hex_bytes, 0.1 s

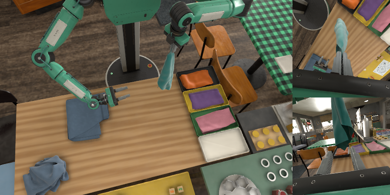R -81 1090 525, 94 -12 31, 31 0 -95, 42. L 153 766 599, 0 100 0, 62 0 -79, 2. Base. Camera 1293, 3 91 41, 100 -3 0

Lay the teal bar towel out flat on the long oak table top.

7D987787E8748608249D6803807803800800800F90800800800
